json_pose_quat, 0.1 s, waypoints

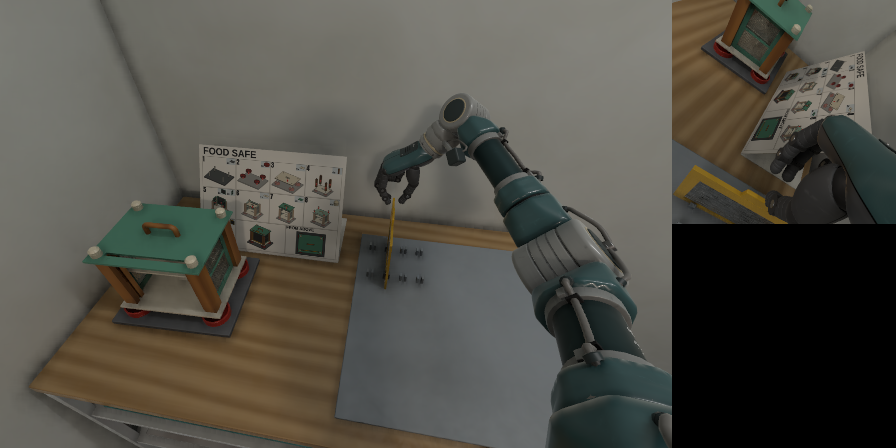R 655 -306 257, 0 0 -100, 42 91 0, 16, tips 15 31 124, 24 62 125, 6 62 125, -10 40 66, -22 39 60. Base. Head -15 43. Camera 135 -27 722, 70 -19 -69, -26 -97 0
{"arm": {"position": [0.655, -0.306, 0.257], "rotation": [0.001, -0.213, -0.977, -0.002], "gripper": 0.016, "thumb": [0.015, 0.031, 0.124], "index": [0.024, 0.062, 0.125], "middle": [0.006, 0.062, 0.125], "ring": [-0.010, 0.040, 0.066], "little": [-0.022, 0.039, 0.060]}, "base": [0.000, 0.000, 0.000], "head": [-0.261, 0.758]}

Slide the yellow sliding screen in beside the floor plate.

{"arm": {"position": [0.661, -0.315, 0.248], "rotation": [0.001, -0.203, -0.979, 0.000], "gripper": 0.013, "thumb": [0.015, 0.032, 0.124], "ring": [-0.009, 0.040, 0.066], "little": [-0.020, 0.039, 0.060]}, "head": [-0.255, 0.762]}
